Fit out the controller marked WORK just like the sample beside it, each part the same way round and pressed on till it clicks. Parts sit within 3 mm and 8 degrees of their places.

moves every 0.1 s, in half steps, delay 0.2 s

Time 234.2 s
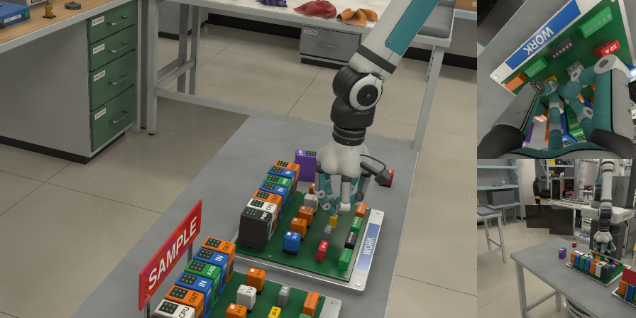C527 R559657507500600500406500533001t500492646i526491609m506506646r492504646l475492608e614511526

R493512475
R499518491
R501520498
R502520501
R504522502t500501500
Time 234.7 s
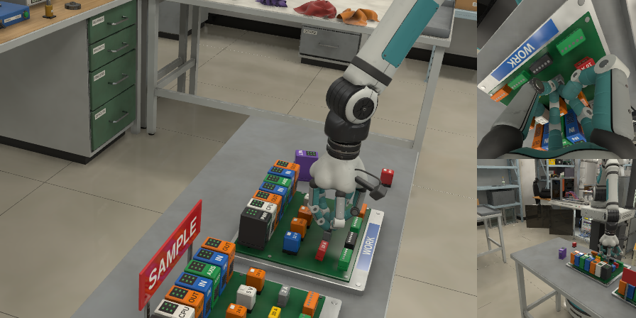C527 R556660498500600500406500533001t500491646i526491609m506506646r492503646l475492608e611514520

R504518500m501501501
R506514500m500501501r501502501
R506500500t500502500
R505484498
R497476486
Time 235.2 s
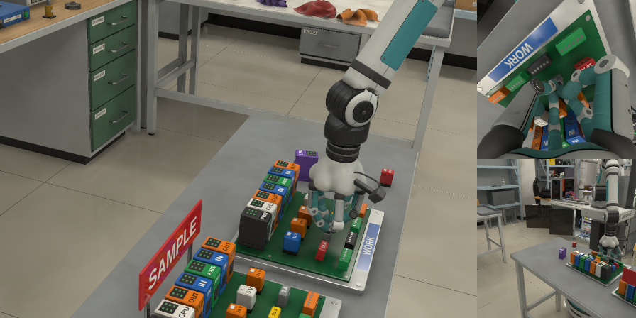C527 R556661498499600500406499533000t500492647i526491609m505505645r491503645l475492608e610515520

R491476470t500500499
R486486451
R482496440
R485504453
R493510475
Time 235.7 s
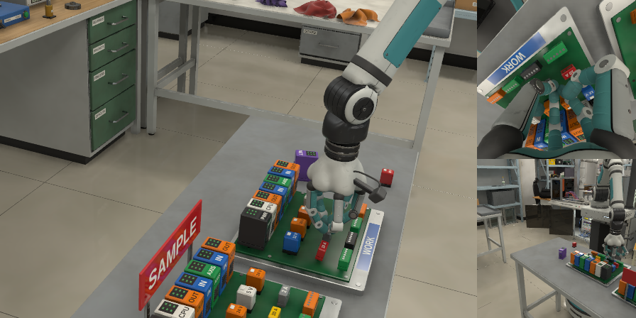C527 R553657489500600500406500533001t500492646i526491609m505506646r491504646l475492608e612515518

R499518491
R501520498
R502520501
R504522502t500501500m500501500r500501501
R506518500
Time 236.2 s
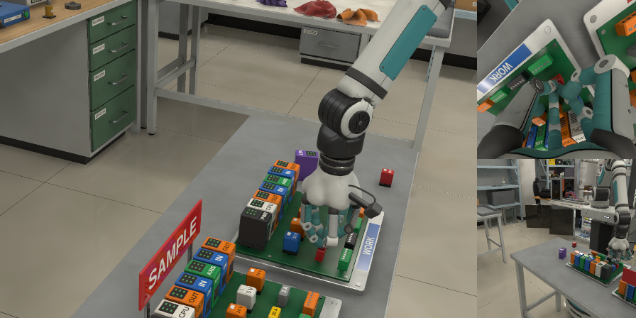C527 R551661484500600500406500533001t500491646i526491609m505505646r491503645l475492608e609519514

Rm501500501r501501501
hold
Rt500502500
R506514500
R506500500
R504484502
R494470504t500500499
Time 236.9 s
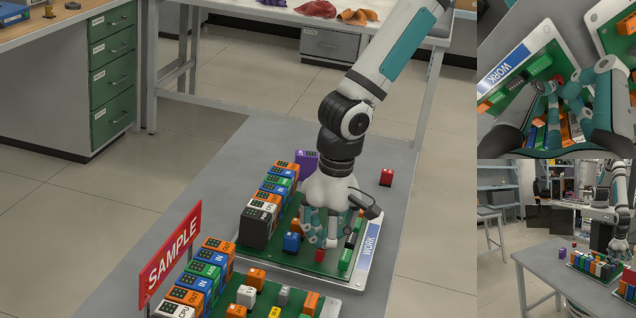C527 R551661484499600500406499533000t500492647i526491609m504505645r490503645l475492608e608520513

R480464507
R454470507
R436482508
R449500509
R475512509
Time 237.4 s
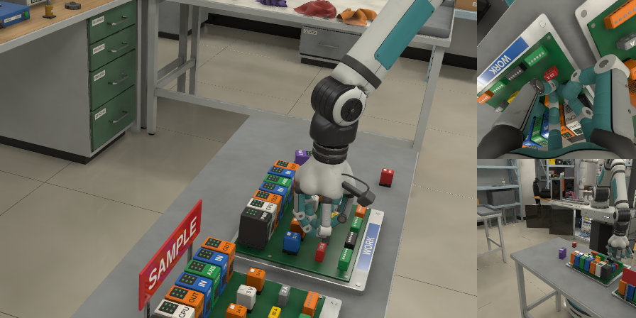C527 R546655484500600500406500533001t500491647i526491609m505506646r491503646l475492608e609518515

R493518506
R499520502
R502522501
R504524502t500501501
R504520502t500501501
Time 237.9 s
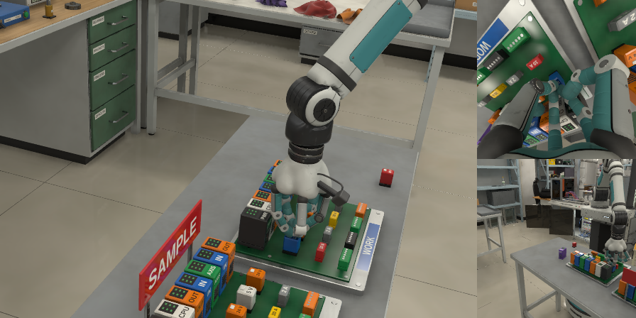C527 R538658486500600500406500533001t500492646i526491609m505506646r491503646l475492608e604523515

R503516499
R501502498
R502488501
R507478514
R513476531t500501499
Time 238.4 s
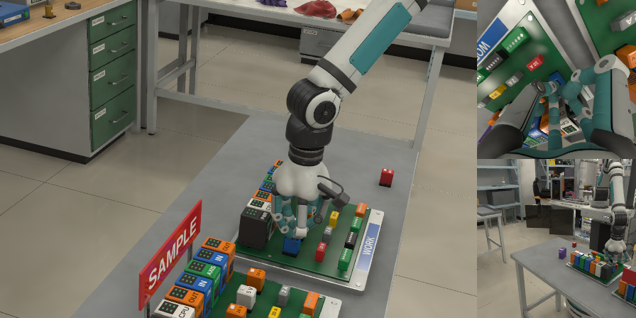C527 R538658486500600500406500533001t500493647i526491609m505506647r490504646l475492608e604524515

R517484546
R521494552
R516504539
R510512524
R506518511
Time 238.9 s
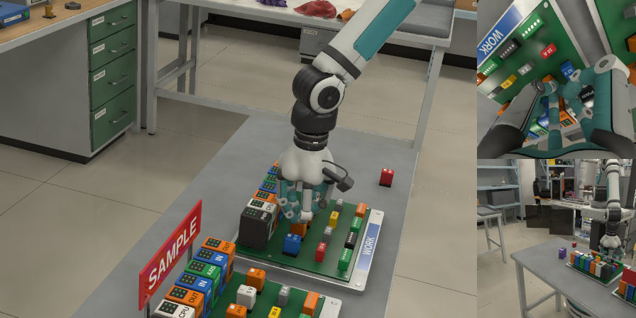C527 R541655495500600500406500533001t500492647i526491609m505506647r490504646l475492608e607518520

R503520503
R502522501
R502524501
R502518501
R502516501
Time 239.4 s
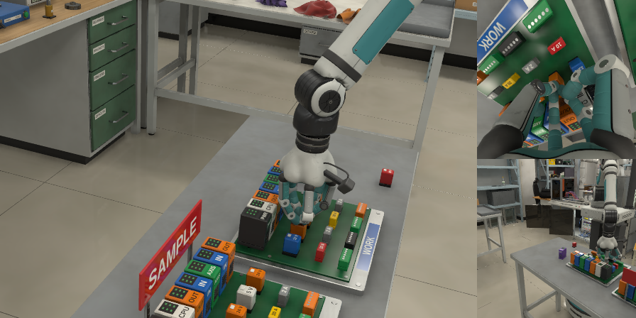C527 R542658498500600500406500533000t500493646i526491609m505505646r491503646l475492608e605519521

R502502501
R503486503
R506478516
R514476530
R518484544
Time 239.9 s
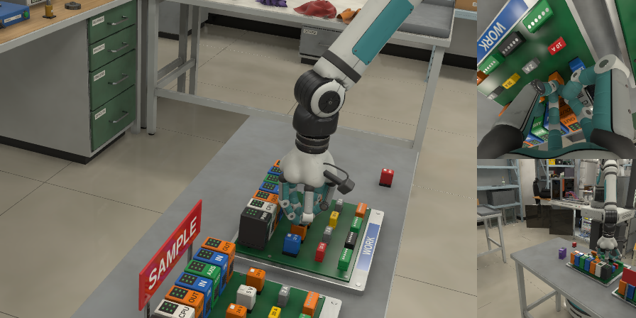C527 R542658498500600500406500533001t500492647i526491609m505506647r491503646l475492608e606519521

R520496552
R516504539
R510510524
R504518510
R503522503
